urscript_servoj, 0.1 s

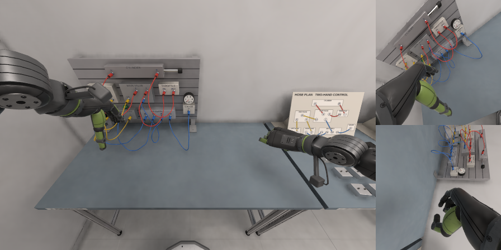R joints 113 91 -121 122 70 -29 -40, 473 -366 1034, 64 -30 -71, 42 91 0, 10, tips 17 29 106, 18 65 108, 6 43 74, -10 40 66, -21 39 60. L joints 131 67 -101 131 87 -84 64, 390 230 1182, 0 1 -100, -100 1 0, 96, tips 15 12 123, 21 -105 124, 4 -106 125, -12 -107 121, -28 -104 102. Torso joints 467. Base. Head 0 40. Camera 106 -3 1446, 76 0 -65, 0 -100 0
servoj([1.9756, 1.5939, -2.1141, 2.1243, 1.2250, -0.5099, -0.7028]) # right
rq_move(227) # right
set_thumb([0.017, 0.029, 0.106]) # right
set_index([0.018, 0.065, 0.108]) # right
set_middle([0.006, 0.043, 0.074]) # right
set_ring([-0.010, 0.040, 0.066]) # right
set_little([-0.021, 0.039, 0.060]) # right
servoj([2.2894, 1.1610, -1.7557, 2.2908, 1.5140, -1.4614, 1.1235]) # left
rq_move(0) # left
set_thumb([0.015, 0.012, 0.123]) # left
set_index([0.021, -0.105, 0.124]) # left
set_middle([0.004, -0.106, 0.125]) # left
set_ring([-0.012, -0.107, 0.121]) # left
set_little([-0.028, -0.104, 0.102]) # left
set_torso([0.467])
set_base([0.000, 0.000, 0.0000])
set_head([-0.0006, 0.7002])

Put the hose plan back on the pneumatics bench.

servoj([1.9757, 1.5908, -2.1140, 2.1261, 1.2183, -0.5116, -0.6941]) # right
rq_move(226) # right
set_little([-0.021, 0.039, 0.059]) # right
servoj([2.2884, 1.1658, -1.7565, 2.2897, 1.5132, -1.4599, 1.1187]) # left
set_index([0.021, -0.105, 0.125]) # left
set_little([-0.029, -0.104, 0.102]) # left
set_base([-0.020, -0.047, -0.0005])
